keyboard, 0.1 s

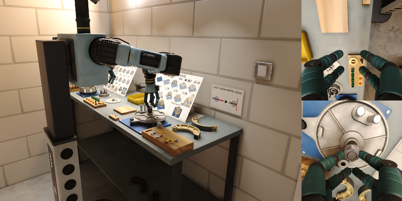R 12 416 1281, 9 99 -5, 50 0 87, 22, tips 19 -19 131, 19 20 131, -19 8 128, -19 -8 128. L -300 327 1526, -1 100 0, -81 0 -59, 32, tips 19 24 131, 19 -24 131, -19 -24 131, -19 23 131. Base. Camera 527, 0 29 96, 100 0 0

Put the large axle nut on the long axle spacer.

R> a3 s2 e12 x15 thumb 0 1 0 index 0 -1 0 middle 0 -2 0 ring 0 1 0
